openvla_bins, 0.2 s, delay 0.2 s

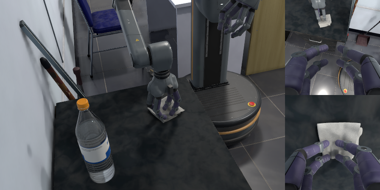R 88 65 1193, 10 78 62, 83 -40 38, 14, tips 22 -17 176, 22 16 176, -22 17 176, -22 -16 175. L 346 -264 1217, -45 82 35, -40 -54 75, 23, tips 22 21 176, 22 -21 176, -22 -21 176, -22 21 176. Camera 817, -10 -78 -62

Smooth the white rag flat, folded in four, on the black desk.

121 130 126 128 128 128 24 128 128 128 128 128 128 128 128 128 128 127 128 128 128 128 128 128 128 38 128 128 128 128 128 128 128 128 128 128 128 128
